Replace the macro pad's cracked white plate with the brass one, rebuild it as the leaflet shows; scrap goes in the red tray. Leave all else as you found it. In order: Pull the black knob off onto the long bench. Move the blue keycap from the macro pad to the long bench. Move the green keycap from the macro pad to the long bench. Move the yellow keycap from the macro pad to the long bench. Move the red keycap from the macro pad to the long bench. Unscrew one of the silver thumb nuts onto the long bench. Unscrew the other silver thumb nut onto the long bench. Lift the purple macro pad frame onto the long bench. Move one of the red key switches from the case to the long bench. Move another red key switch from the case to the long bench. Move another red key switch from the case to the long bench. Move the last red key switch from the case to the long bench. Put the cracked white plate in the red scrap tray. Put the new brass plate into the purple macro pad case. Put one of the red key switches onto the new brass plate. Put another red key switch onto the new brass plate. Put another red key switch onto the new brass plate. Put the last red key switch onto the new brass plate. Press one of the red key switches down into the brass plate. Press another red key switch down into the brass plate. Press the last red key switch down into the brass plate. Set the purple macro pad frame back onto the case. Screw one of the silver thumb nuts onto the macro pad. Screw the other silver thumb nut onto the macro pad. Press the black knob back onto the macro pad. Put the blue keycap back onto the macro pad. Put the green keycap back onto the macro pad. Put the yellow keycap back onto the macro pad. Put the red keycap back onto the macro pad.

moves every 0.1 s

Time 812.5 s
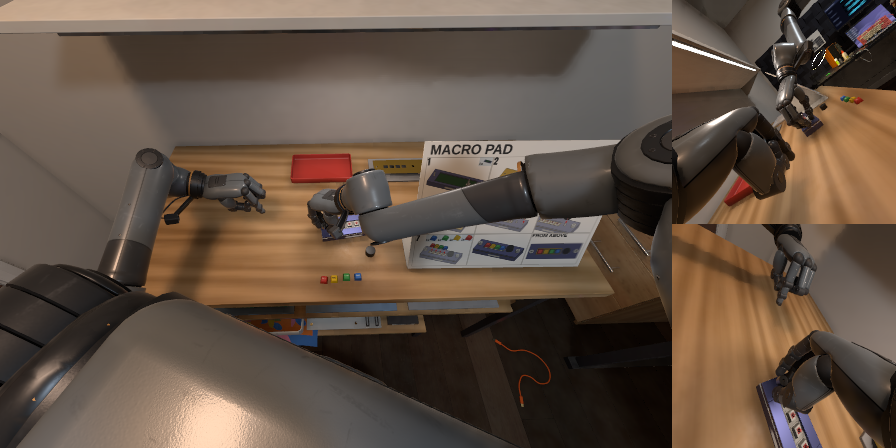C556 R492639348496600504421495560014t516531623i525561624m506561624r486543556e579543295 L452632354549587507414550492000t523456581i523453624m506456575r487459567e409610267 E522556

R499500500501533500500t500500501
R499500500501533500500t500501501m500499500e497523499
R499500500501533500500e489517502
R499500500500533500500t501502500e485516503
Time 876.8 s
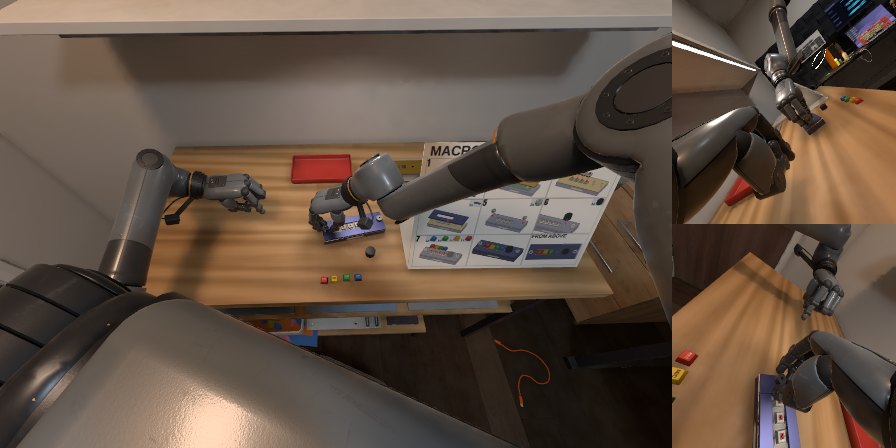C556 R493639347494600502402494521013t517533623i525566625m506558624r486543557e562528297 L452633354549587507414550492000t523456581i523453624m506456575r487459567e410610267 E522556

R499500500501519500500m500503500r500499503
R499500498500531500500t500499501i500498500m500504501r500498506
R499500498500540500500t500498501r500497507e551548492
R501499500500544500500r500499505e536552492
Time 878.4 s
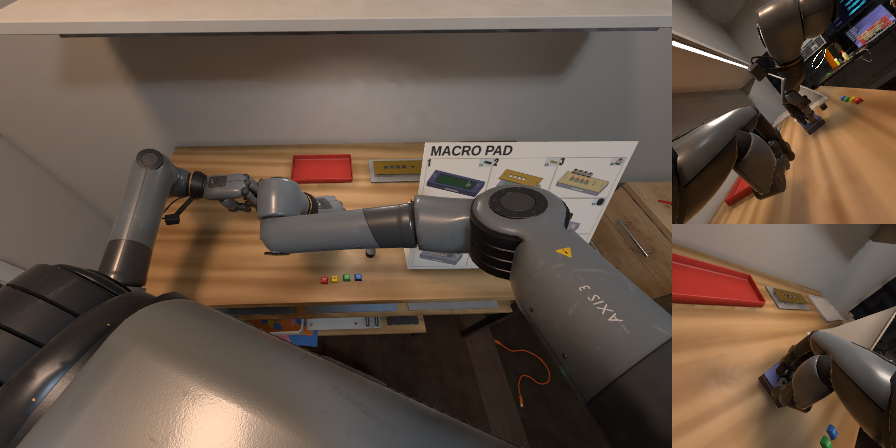C556 R495639347505600503580494559016t517531623i525563625m506562625r487540566e552565296 L452632354549587507414550492000t523456581i523453624m506456575r487459567e410610267 E522556

hold
hold
hold
R499500498
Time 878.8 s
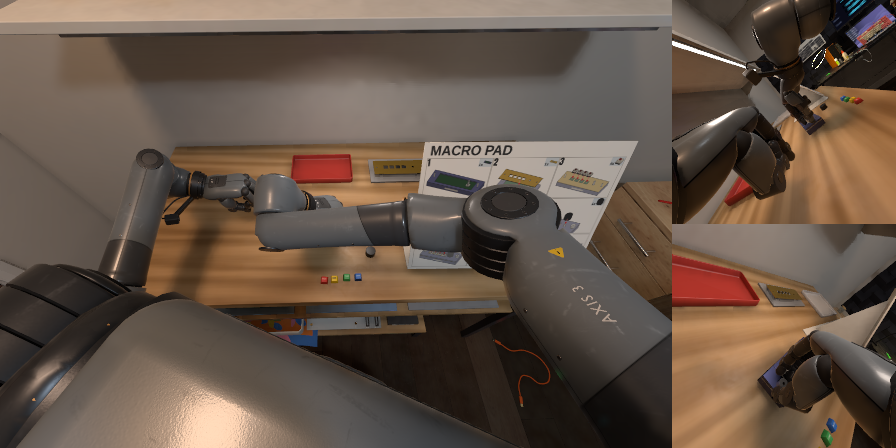C556 R495639347506600502583494556016t517530623i525563625m506562625r487540566e550565296 L452633354549587507414550492000t523456581i523453624m506456575r487459567e409610267 E522556

R499500497t500499500i500496499m500497500
Ri499494500m500495500
R500500499m500495500
Ri500495500m500495500
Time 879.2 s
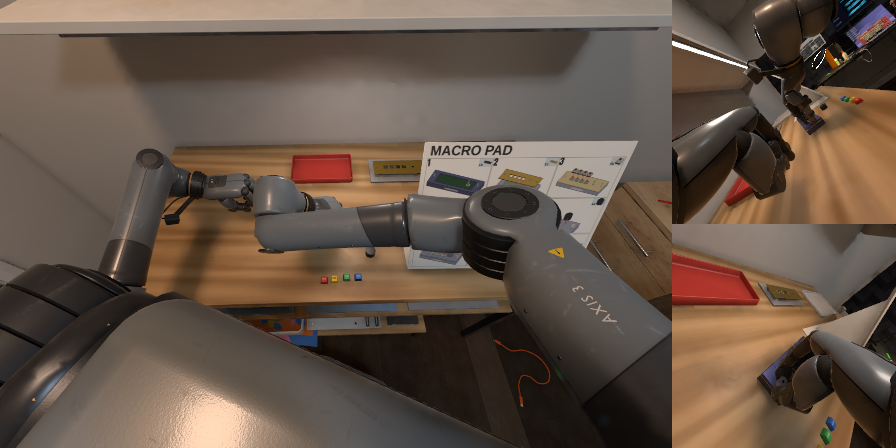C556 R495639346506600502583494556013t516530623i525560625m506559625r487540566e551565296 L452633354549587507414550492000t523456581i523453624m506456575r487459567e409610267 E522556

Rt500501500i500498499m500499499
Rt501505499i500497498m500498498r500500499
Rt501509498i500495498m500497498r500500497
Rt501509498i500494498m500495498
R499499499501499500500r500500497
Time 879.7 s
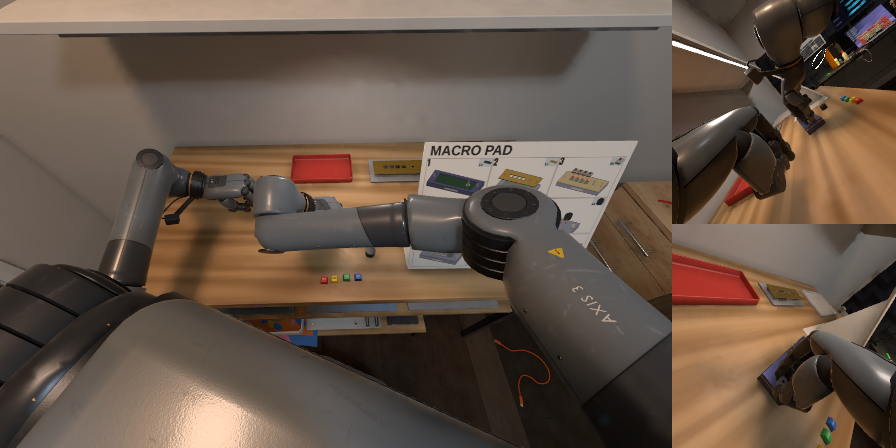C556 R495639346506600502583494556008t517533623i524558625m506557624r487540564e550565296 L452633354549587507414550492000t523456581i523453624m506456575r487459567e409610267 E522556

R500499499500493500500i499493498m500495498r500500497
R500499499500485500500
R500500499500476501500r500500497
R500500499500469501500t500507498r500500497e526485503
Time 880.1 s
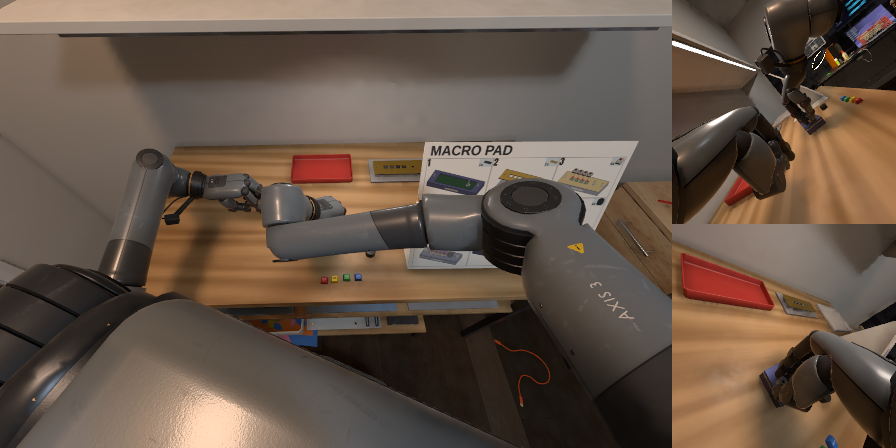C556 R495639346505600504569494572008t517533623i524558625m506556624r487540561e556563297 L452633354549587507414550492000t523456581i523453624m506456575r487459567e410610267 E522556

R500500499500466500500e527482502
R500499499500465500500e528483500
R501499499500465500500m500498499r500501498e529485498
R501500499500465501500t498503499i500495498m500500501e528485497
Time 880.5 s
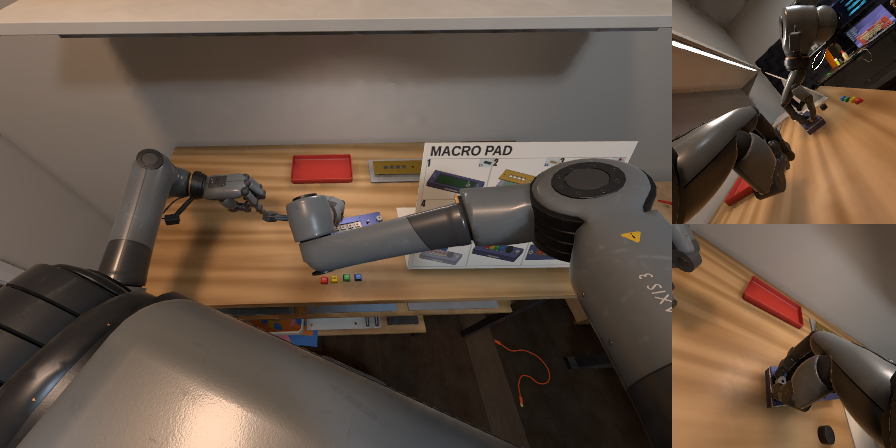C556 R495639347503600506518493598006t519533623i524558625m506554623r487541558e567557297 L452633354549587507414550492000t523456581i523453624m506456575r487459567e409610267 E522556

R501500499500465501500t497504499m500501500e526485496
R501499499499465500500t496505498i499493497m500501500r500502499
R500499499499466500500t498504499i499492498m500502501
R501499499500466501500t500505499e519486495
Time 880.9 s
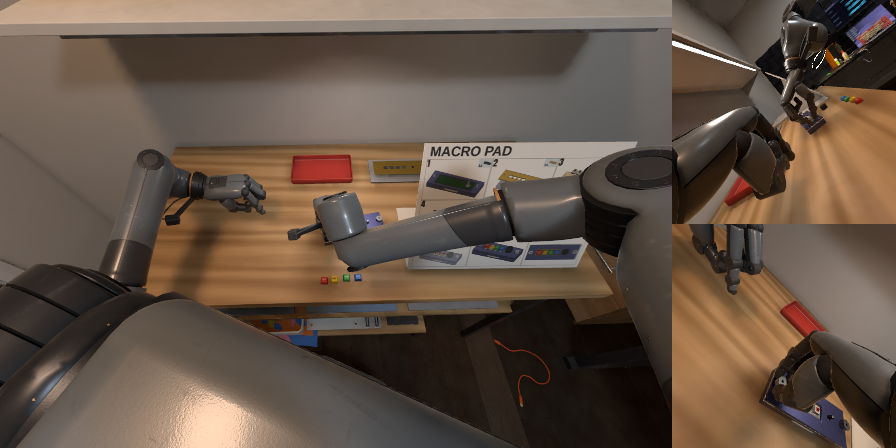C556 R494639347500600506473494596007t516533623i524558625m506555624r486542556e577551295 L452633354549587507414550492000t523456581i523453624m506456575r487459567e410610267 E522556

R502499500500465501500t500506498m500499499e514484496 Le499501500
R503500500500465500500t500507498i499493497m500497498e508481498
R503500501499466500500m500498499
R502501501499466501500t499508498i499490497m500498500
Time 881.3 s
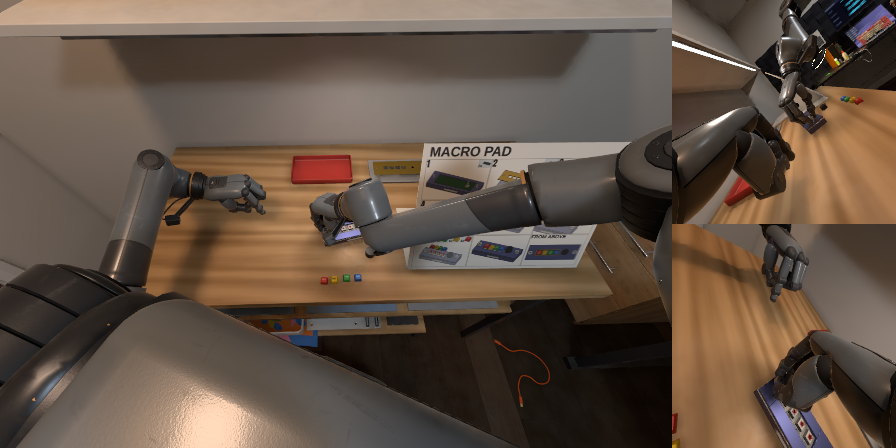C556 R493640346496600505425494565007t517533623i525559625m506554623r486543556e580543295 L452633354549587507414550492000t523456581i523453624m506456575r487459567e409610267 E522556

R501501501499465501500
R501500502500467500500
R502499503500473500500
R502498503500481500500
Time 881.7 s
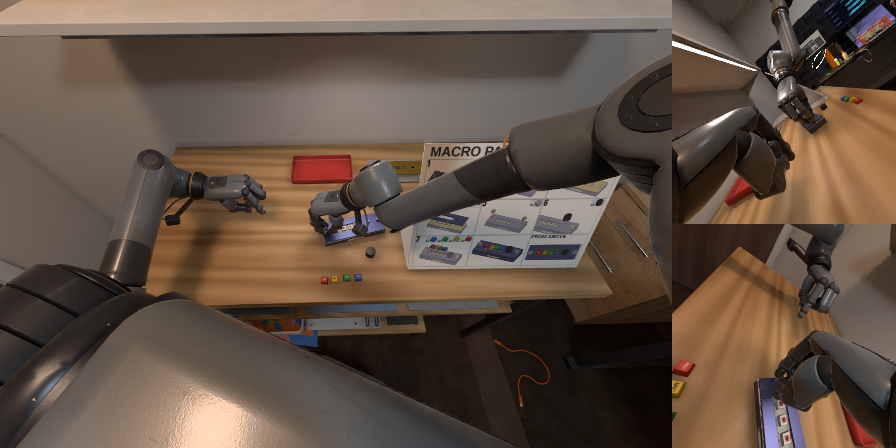C556 R493639346494600503404493526006t518534623i525559626m506553623r486543556e567530297 L452633354549587507414550492000t523456581i523453624m506456575r487459567e410610267 E522556

R502498502500490500500
R502497502
hold
hold
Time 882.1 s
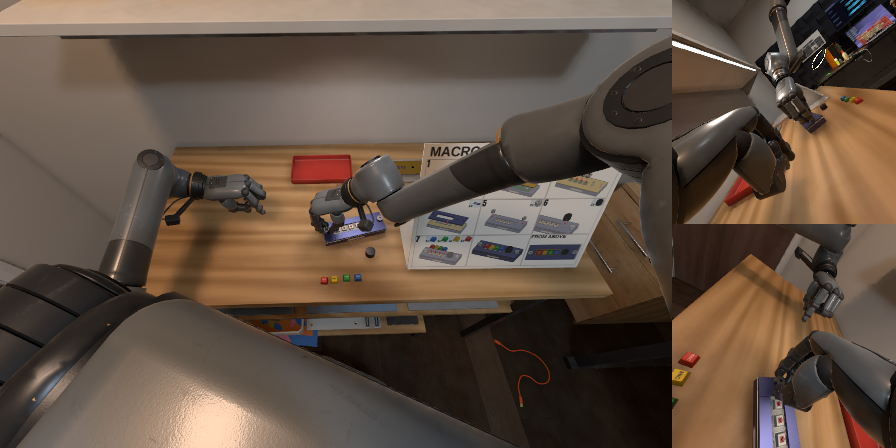C556 R493639346494600502402493521006t516534623i525559626m506553623r486543556e563528297 L452633354549587507414550492000t523456581i523453624m506456575r487459567e409610267 E522556

R500499501
hold
hold
Rt501508498i499489496m500501501
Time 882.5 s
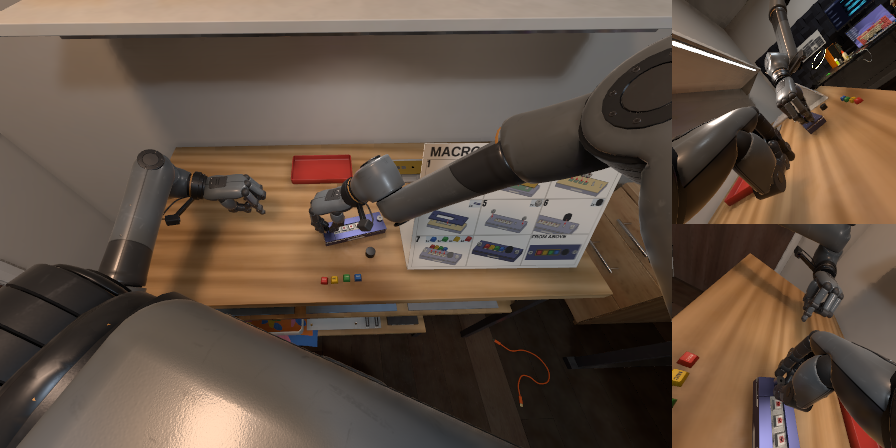C556 R493639346494600502402493521006t516534623i525559626m506553623r486543556e563528296 L452633354549587507414550492000t523456581i523453624m506456575r487459567e409610267 E522556

hold
hold
R500502500
R501503500t502506498i499492497
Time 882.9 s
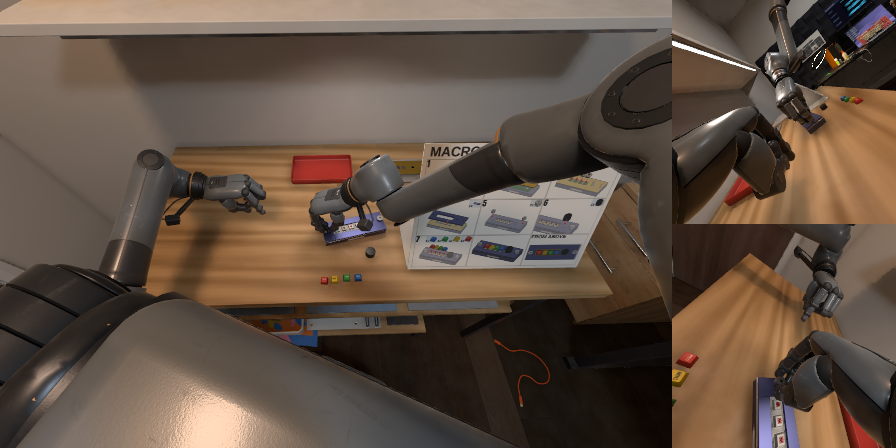C556 R493639347494600502402493521006t515533623i524558625m506554624r486543556e563528297 L452633354549587507414550492000t523456581i523453624m506456575r487459567e409610267 E522556

R501503500t501502500i500498500
Rt500499500i500501500
Rt500498500i500501500m500502500
Rt500498500i500501500m500503500
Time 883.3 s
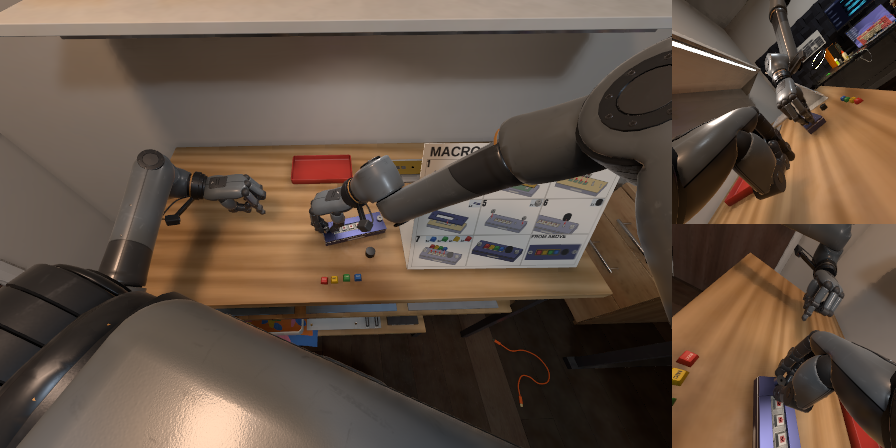C556 R493639347494600502402493521009t515532623i525561626m506555624r486543556e563528297 L452633354549587507414550492000t523456581i523453624m506456575r487459567e409610267 E522556

Rt500497500i500502500m500503500
Rt500496500i500504499m500504500
R500500499t500498500
Rt500501500m500504500r500500501
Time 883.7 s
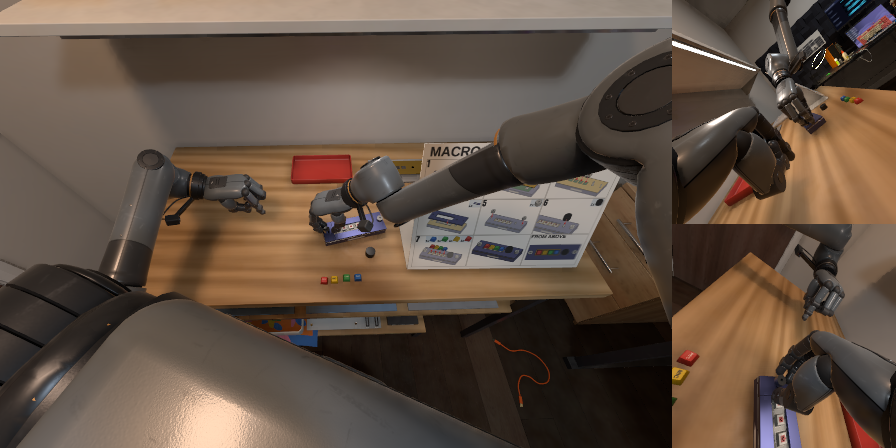C556 R493640346494600502402493521016t515529623i525564625m506559624r486543556e563528297 L452633354549587507414550492000t523456581i523453624m506456575r487459567e409610267 E522556

Rt501501500i500502500m500505500r500498504
R500500500500501500500i500501500r500497506
R500500500500506500500i500499500r500498507
R500500500500513500500i500499500r500499506
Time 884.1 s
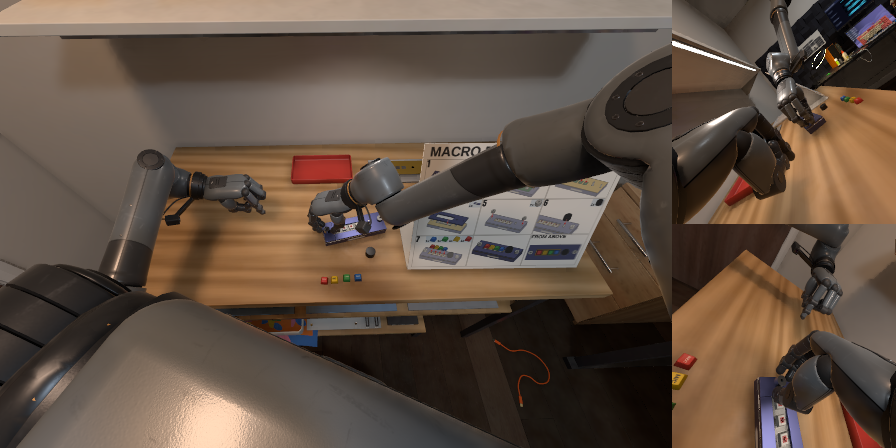C556 R493640347494600503404494527018t516530623i525565625m506564624r487540563e564529297 L452633354549587507414550492000t523456581i523453624m506456575r487459567e410610267 E522556

R500500500500521500500t501500501r500500504
R500500499500527500500e537528495
R501499499500529500500r500500501e534534494
R500499500500530500500t501497500i500502500m500503500r500500501e526535494
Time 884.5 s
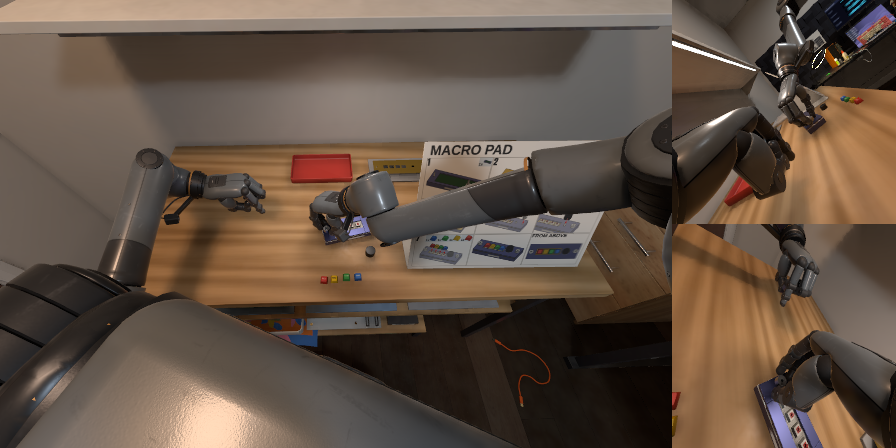C556 R494639347495600504422494562018t517530624i525564625m506564624r487540566e577538295 L452633354549587507414550492000t523456581i523453624m506456575r487459567e409610267 E522556

R500499501500530500500t500495500i500503500m500504500e516531496
R500501500500530500500t500498500i500502500m500502501e506526498
R500499500501530500500t500494500i501506500m500505500e499520500
R499501499501530499500t500498500i500502500m500502500
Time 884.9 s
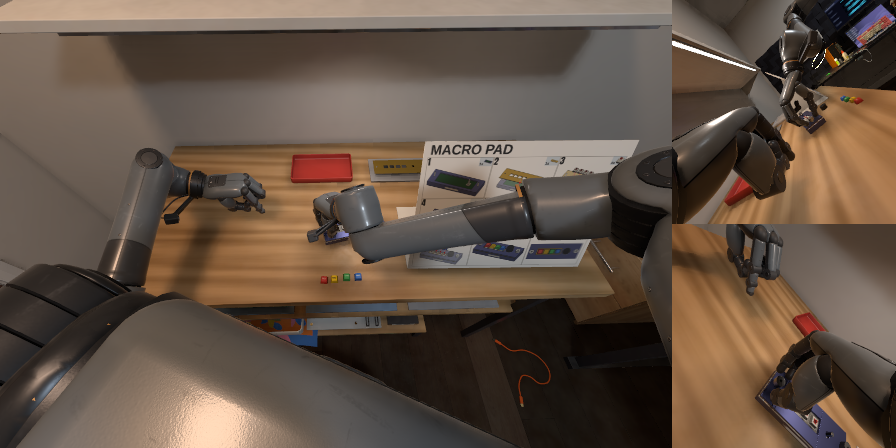C556 R495638347498600506457494590027t517525624i525569625m506568625r487540567e582549294 L452632354549587507414550492000t523456581i523453624m506456575r487459567e409610267 E522556

R499500500500530499500t500493500i501507500m500507500
R498501499500530500500t500499500i500501500m500501500
R499501499500530500500t500494500i501506500m500506500e481511505
R500501499500528499500
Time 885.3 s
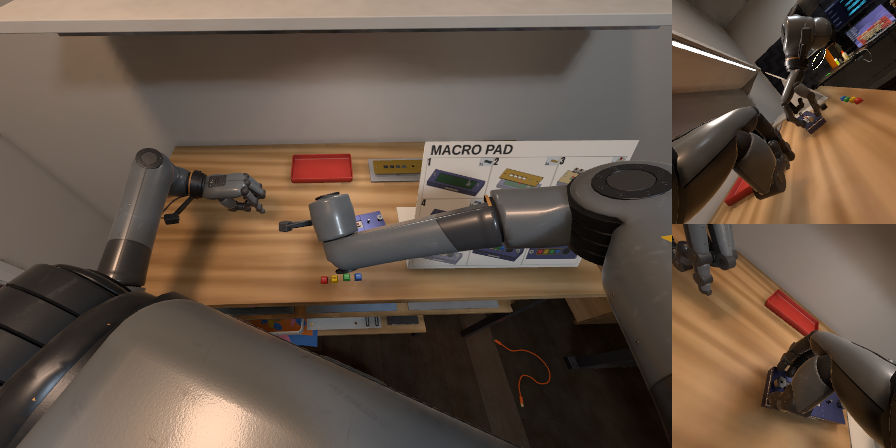C556 R495638347500600506500494600036t517521624i526573625m506573625r487540567e576555295 L452632354549587507414550492000t523456581i523453624m506456575r487459567e409610267 E522556

R500500500500523499500
R499500499500517499500
R500501499500509499500
hold
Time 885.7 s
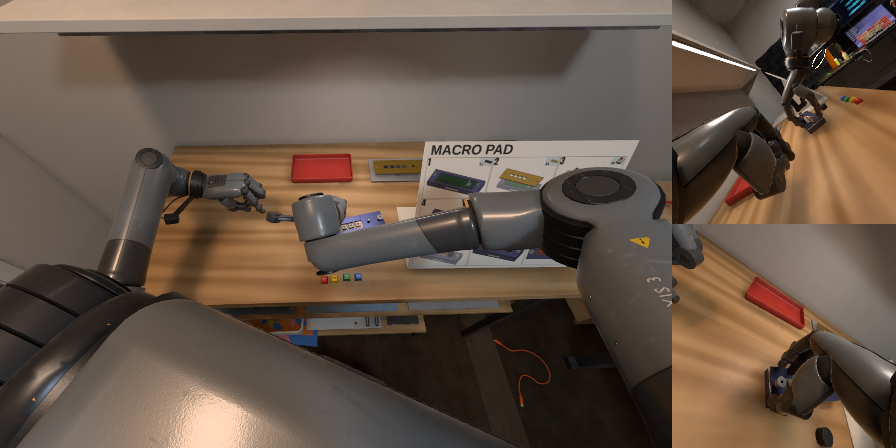C556 R496638346502600506520494598041t517518624i526576625m506576625r487540567e571559296 L452632354549587507414550492000t523456581i523453624m506456575r487459567e409610267 E522556

hold
R500500500500500500500
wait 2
R494500510
R489500519
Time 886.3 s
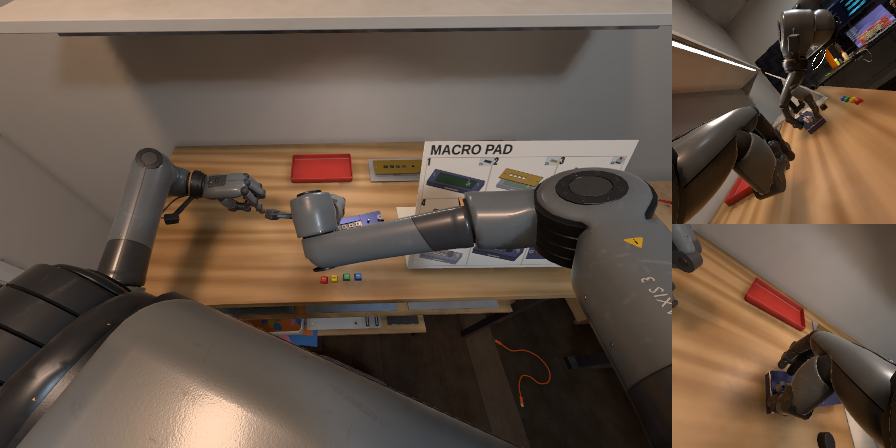C556 R494639349502600506521494598042t517518624i526576625m506576625r487540567e569559296 L452632354549587507414550492000t523456581i523453624m506456575r487459567e409610267 E522556

R493500522
R501501519e494498501
R505500507
R503499496
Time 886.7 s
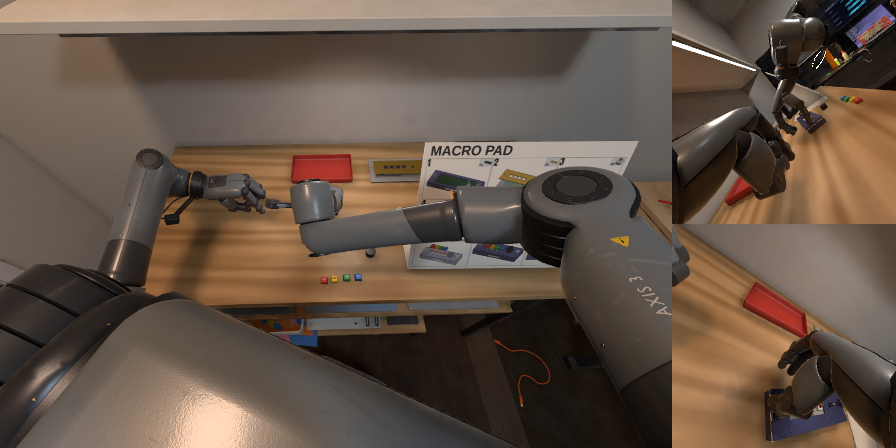C556 R494639355502600505521494598042t517518624i526576625m506576625r487540567e566559297 L452633354549587507414550492000t523456581i523453624m506456575r487459567e409610267 E522556

R502500491
R502501491
R504501492
R505500494
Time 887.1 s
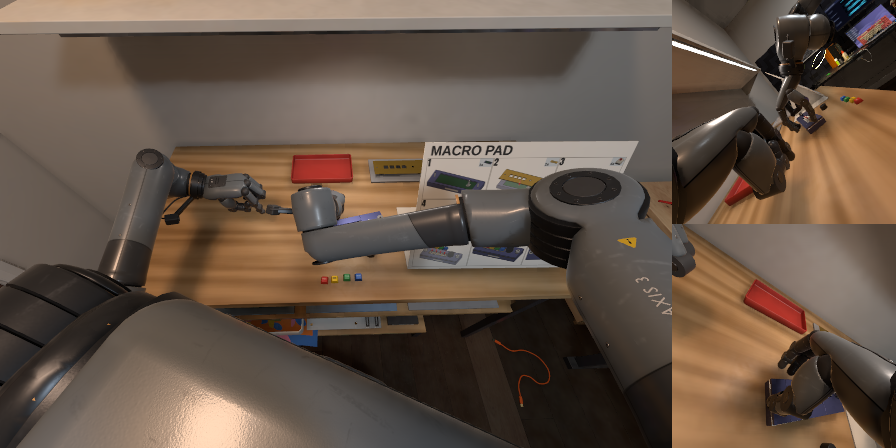C556 R495639351502600506521494598042t518517624i526576625m506576625r487540567e568559296 L452633354549587507414550492000t523456581i523453624m506456575r487459567e409610267 E522556

R506499495
R507499496t498501500
R507499498t499501499
R506500500
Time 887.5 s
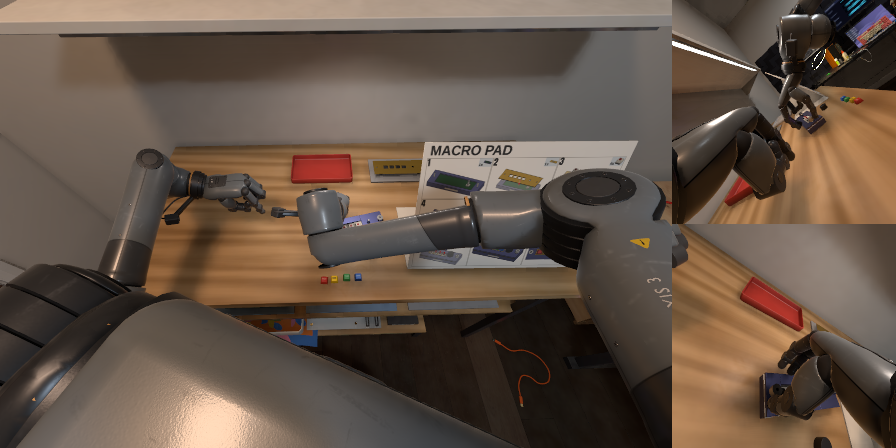C556 R497639350502600506521494598042t516517624i526576625m506576625r487540567e571559296 L452633354549587507414550492000t523456581i523453624m506456575r487459567e409610267 E522556

R507500502t500501499
R507500503
R506499504t500502500
R506499505t501501501
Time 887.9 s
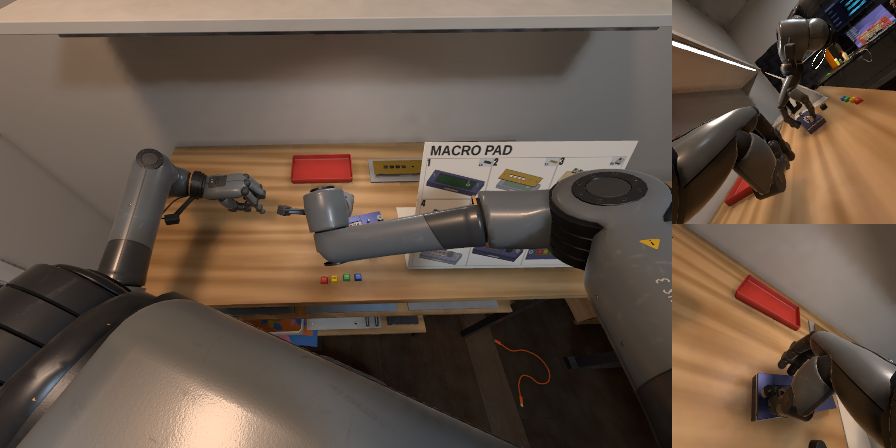C556 R500639351502600506521494598042t516518623i526576625m506576625r487540567e573559295 L452633354549587507414550492000t523456581i523453624m506456575r487459567e409610267 E522556

R506499506t501500501
R504500504
R500500496e500497501
R495500488e498498501
